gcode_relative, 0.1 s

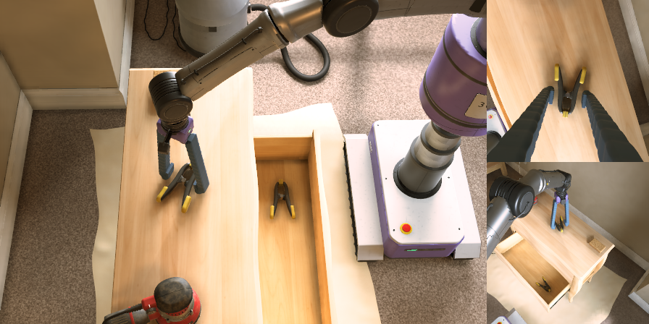R 315 -898 892, 0 0 -100, -44 -90 0, 82. Camera 1105 -775 2458, -47 3 -88, 3 100 2

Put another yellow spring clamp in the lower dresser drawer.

G91 G1 X-0.5 Y0.3 Z-0.2 A0.1 B0.1 C0.5 S41.7
